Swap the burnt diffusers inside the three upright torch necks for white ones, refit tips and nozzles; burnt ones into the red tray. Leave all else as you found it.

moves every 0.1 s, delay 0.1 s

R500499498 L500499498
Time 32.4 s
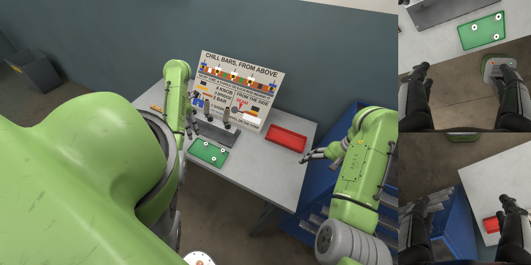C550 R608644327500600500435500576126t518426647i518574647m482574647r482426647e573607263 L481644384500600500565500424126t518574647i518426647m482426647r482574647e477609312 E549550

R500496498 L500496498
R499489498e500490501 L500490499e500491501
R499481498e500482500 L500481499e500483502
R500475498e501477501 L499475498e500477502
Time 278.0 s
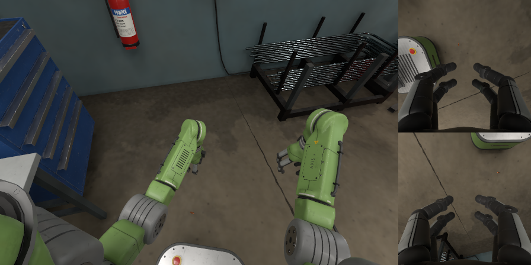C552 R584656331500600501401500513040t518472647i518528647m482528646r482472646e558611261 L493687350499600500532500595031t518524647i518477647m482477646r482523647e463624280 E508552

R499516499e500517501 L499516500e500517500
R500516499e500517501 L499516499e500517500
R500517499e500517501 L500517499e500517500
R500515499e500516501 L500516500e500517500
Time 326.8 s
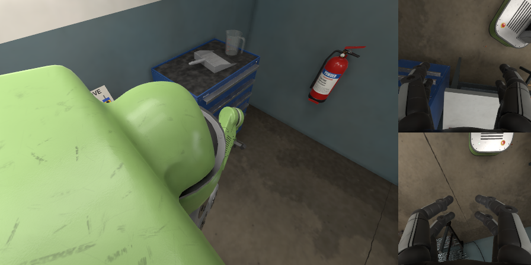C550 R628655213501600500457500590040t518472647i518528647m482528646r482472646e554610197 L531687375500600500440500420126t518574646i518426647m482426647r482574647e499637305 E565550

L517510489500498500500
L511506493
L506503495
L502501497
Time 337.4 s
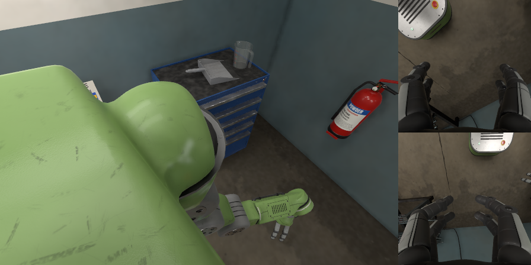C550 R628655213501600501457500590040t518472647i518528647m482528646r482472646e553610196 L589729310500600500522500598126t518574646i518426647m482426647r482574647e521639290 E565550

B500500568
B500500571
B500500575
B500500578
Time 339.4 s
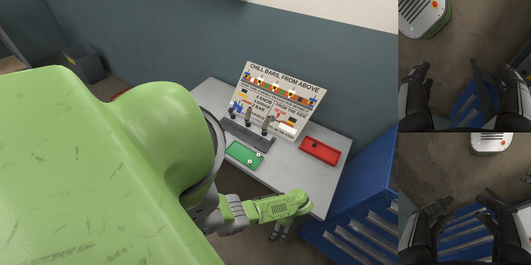C550 R627655213501600500457500590040t518472647i518528647m482528646r482472646e553610195 L589729309500600499522501598126t518574646i518426647m482426647r482574647e521639290 E565550

B500500563
B500500559
B500500555
B500500551
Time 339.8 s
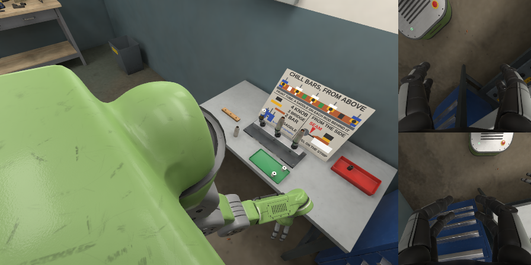C550 R627655213501600500457500590040t518472647i518528647m482528646r482472646e553610196 L589729309500600499522501598126t518574646i518426647m482426647r482574647e520639290 E565550

B500500546
B500500541
B500500536
B500500530
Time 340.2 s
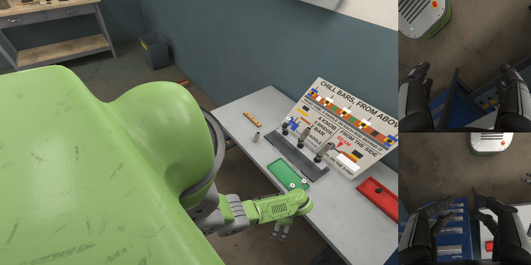C550 R627655213501600500457500590040t518472647i518528647m482528646r482472646e554610196 L589729309500600499522501598126t518574646i518426647m482426647r482574647e520639290 E565550

B500500525
B500500519
B500500513
B500500507
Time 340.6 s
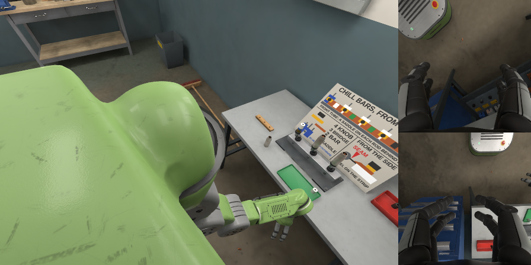C550 R628655213501600500457500590040t518472647i518528647m482528646r482472646e554610197 L589729309500600499522501598126t518574646i518426647m482426647r482574647e519639290 E565550

hold
hold
E499500
E488501
E463503
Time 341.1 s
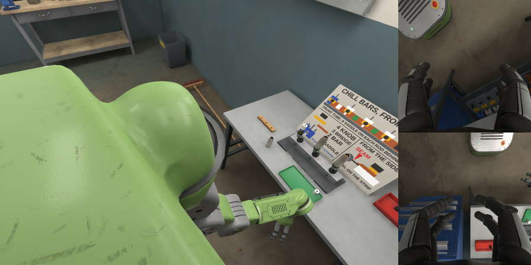C550 R628655213501600501457500590040t518472647i518528647m482528646r482472646e554610197 L589729310500600500522500598126t518574646i518426647m482426647r482574647e519639291 E565550

E429506
E397509
E373511
E361512
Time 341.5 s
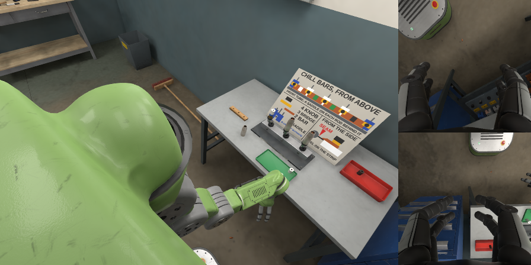C551 R628655245501600501436500577040t518472647i518528647m482528646r482472646e561610212 L567729330500600500497500600126t518574646i518426647m482426647r482574647e504639294 E551551

E363511
E378510
E404508
E439505
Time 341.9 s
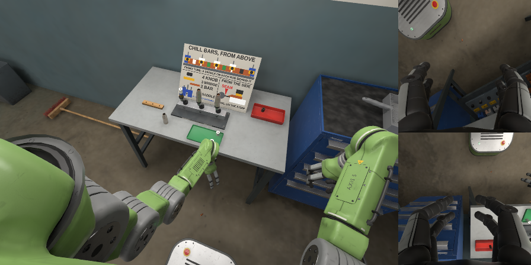C554 R599654316500600501404500529040t518472647i518528647m482528646r482472646e561609251 L501728352500600499442500581126t518574646i518426647m482426647r482574647e469638288 E517554

hold
hold
hold
hold
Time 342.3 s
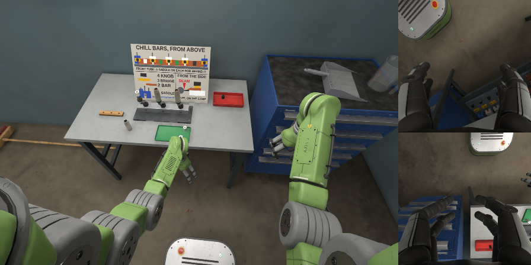C555 R579654336500600501400500509040t518472647i518528647m482528646r482472646e556609264 L476728351500600500426500568126t518574646i518426647m482426647r482574647e458637281 E505555

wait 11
L500499499t500499500i500501500m500501500r500499500
L500498498t500497500i500503500m500503500r500497500
L500496496t500495500i500505500m500505500r500495500
L500496495t500493500i500506500m500507500r500493500
L500495494t500494500m500504500r500496500
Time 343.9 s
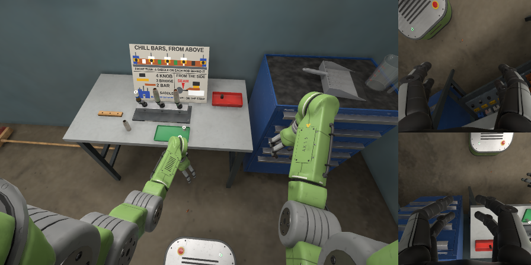C555 R579654336500600501400500508040t518472647i518528647m482528646r482472646e556609264 L476727350500600499426500567125t518571647i518430647m482430647r482570647e458638280 E505555

L501494494t500495500i500506500m500506500r500494500
L501494494t500492500i500510500m500509500r500490500
L500494493t500491500i500511500m500511500r500489500
L500494493500499500500t500492500i500511500m500511500r500489500
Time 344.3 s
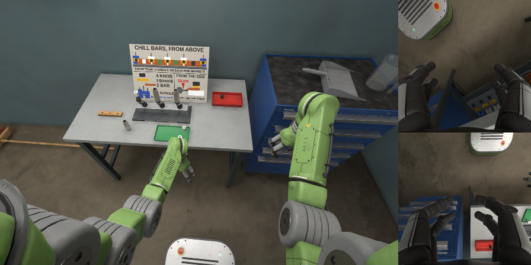C555 R579654336500600501400500508040t518472647i518528647m482528646r482472646e556609265 L476725348500600500426500567108t518562647i518438647m482438647r482561647e457639277 E505555

L501493493t500494500i500511500m500511500r500489500
L501494492t500495500i500511499m500511500r500489499
L501494493t500494500i500511495m500511495r500489494
L501494493t500492500i500512489m500511490r500488489
